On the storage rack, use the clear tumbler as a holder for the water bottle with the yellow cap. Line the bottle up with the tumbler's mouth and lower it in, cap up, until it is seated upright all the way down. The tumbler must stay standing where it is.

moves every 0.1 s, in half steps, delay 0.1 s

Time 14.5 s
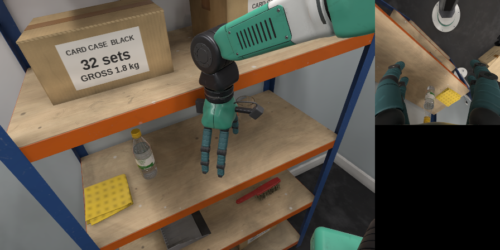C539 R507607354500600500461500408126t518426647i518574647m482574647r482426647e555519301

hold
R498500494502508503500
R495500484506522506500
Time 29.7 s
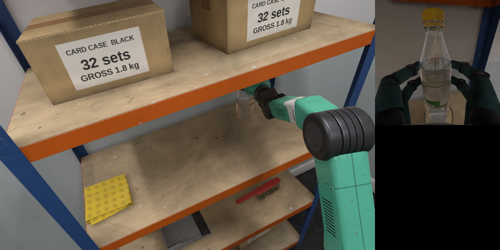C539 R549622471484501599599500516050t518464646i518531646m482531646r482464646e565591340

R503528498
R503532498
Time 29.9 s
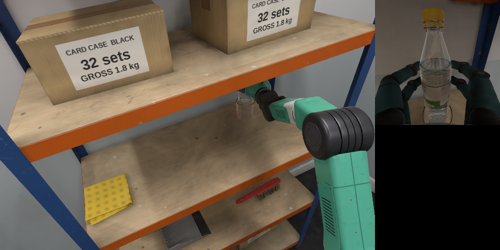C539 R549624471484501599599500516050t518464646i518531646m482531646r482464646e565591341

R502540496
R502546499
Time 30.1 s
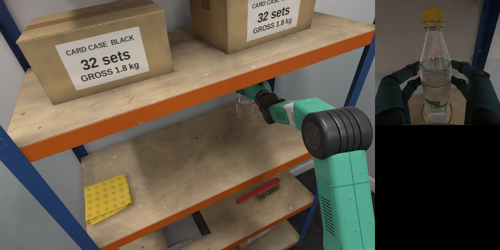C539 R549627471484501599599501516050t518464646i518531646m482531646r482464646e565592342

R499550498
R500554500
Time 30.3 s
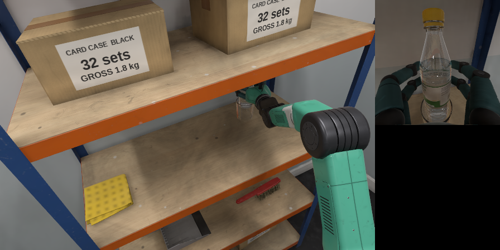C539 R549631470484501599599501516050t518464646i518531646m482531646r482464646e565593343

R498550501
R500542500
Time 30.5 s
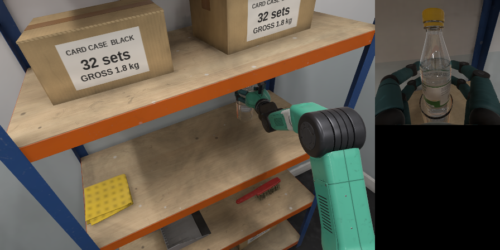C539 R549637471484501599599501516050t518464646i518531646m482531646r482464646e564595345

R500532500
R499522498
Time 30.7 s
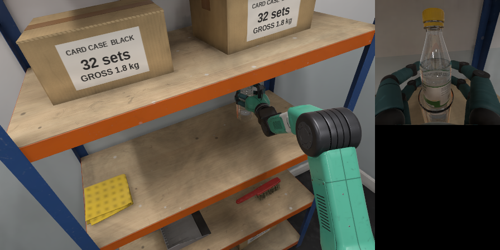C539 R549641471484501599599501516050t518464646i518531646m482531646r482464646e564597347

R499514498
hold
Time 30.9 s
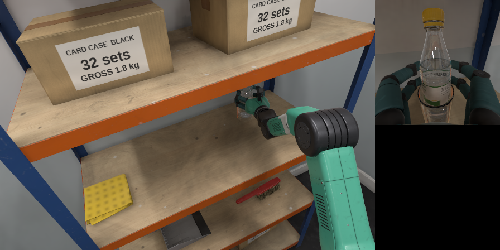C539 R549644471484501599599501516050t518464646i518531646m482531646r482464646e564598349

hold
hold
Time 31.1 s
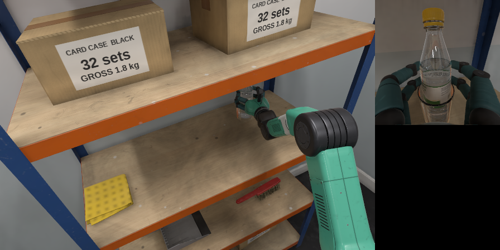C539 R549644470484500599599500516050t518464646i518531646m482531646r482464646e564598349

R500504500t500516497i500477494m500477494r500525494
Rt500499500i500499500m500499500r500501500
